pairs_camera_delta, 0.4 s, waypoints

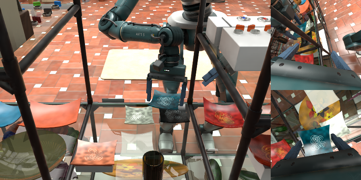R 100 32 814, -5 95 32, -96 -13 24, 99. L 263 -36 903, -75 65 12, 26 12 96, 110. Camera 538, -1 -85 -53

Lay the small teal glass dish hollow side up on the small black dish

R: position x=+33 y=+20 z=+20 rotation rx=+0.0 ry=-8.8 rz=-5.3 grip=-6 | L: position x=-1 y=+11 z=-2 rotation rx=+7.4 ry=-9.4 rz=-0.4
